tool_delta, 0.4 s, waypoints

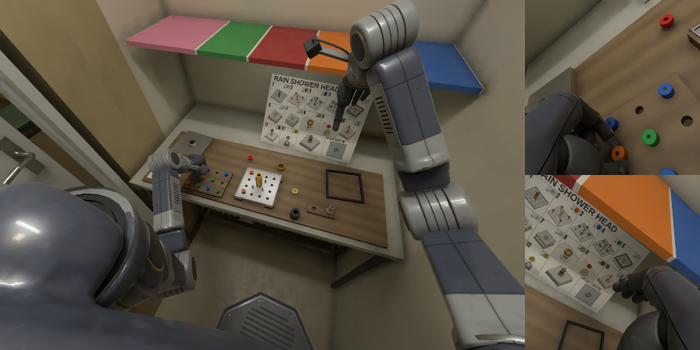R 202 317 445, 0 100 0, 39 0 92, 96, tips 15 -12 123, 21 106 124, 4 106 125, -13 107 122, -28 104 102. L -243 650 491, 0 100 0, -22 0 -97, 4, tips 15 -32 124, 16 -60 125, 6 -44 73, -10 -40 65, -21 -39 58. Camera 689, 0 80 61, 100 0 0

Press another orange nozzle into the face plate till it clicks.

R499500500500500500500 L500500480500500500496t501490497i502510497m500500496r500500496l501499497
